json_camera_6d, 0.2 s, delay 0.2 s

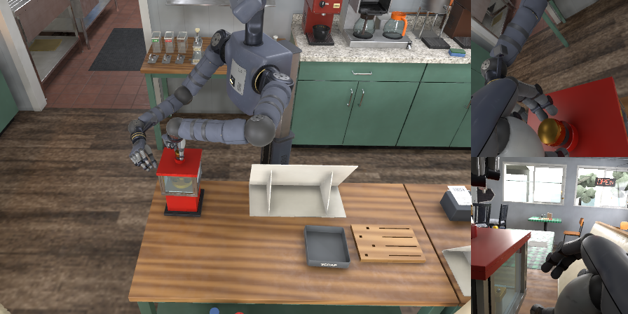R -348 39 1512, 54 84 -1, -22 13 -97, 41, tips 15 19 124, 24 75 125, 6 75 125, -10 40 66, -21 39 60. L -222 -17 1435, -1 76 65, 34 61 -71, 42, tips 15 -18 124, 24 -75 125, 6 -75 125, -10 -40 66, -22 -39 59. Base. Camera 2000, 1 -76 -65
{"right": {"position": [-0.348, 0.039, 1.512], "rotation": [0.812, -0.527, -0.253, -0.220, 0.125, -0.967], "gripper": 0.041, "thumb": [0.015, 0.019, 0.124], "index": [0.024, 0.075, 0.125], "middle": [0.006, 0.075, 0.125], "ring": [-0.010, 0.040, 0.066], "little": [-0.021, 0.039, 0.060]}, "left": {"position": [-0.222, -0.017, 1.435], "rotation": [0.939, -0.218, 0.265, 0.344, 0.612, -0.713], "gripper": 0.042, "thumb": [0.015, -0.018, 0.124], "index": [0.024, -0.075, 0.125], "middle": [0.006, -0.075, 0.125], "ring": [-0.010, -0.040, 0.066], "little": [-0.022, -0.039, 0.059]}, "base": [0.000, 0.000, 0.000]}

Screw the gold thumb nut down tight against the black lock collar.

{"right": {"position": [-0.348, 0.038, 1.512], "rotation": [0.812, -0.527, -0.252, -0.219, 0.125, -0.968], "gripper": 0.041, "thumb": [0.015, 0.018, 0.124], "index": [0.024, 0.075, 0.125], "middle": [0.006, 0.075, 0.125], "ring": [-0.010, 0.040, 0.066], "little": [-0.021, 0.039, 0.060]}, "left": {"position": [-0.221, -0.016, 1.435], "rotation": [0.647, -0.493, 0.581, 0.762, 0.424, -0.490], "gripper": 0.042, "thumb": [0.015, -0.017, 0.124], "index": [0.024, -0.074, 0.125], "middle": [0.006, -0.075, 0.125], "ring": [-0.010, -0.040, 0.066], "little": [-0.021, -0.039, 0.059]}, "base": [0.000, 0.000, 0.000]}
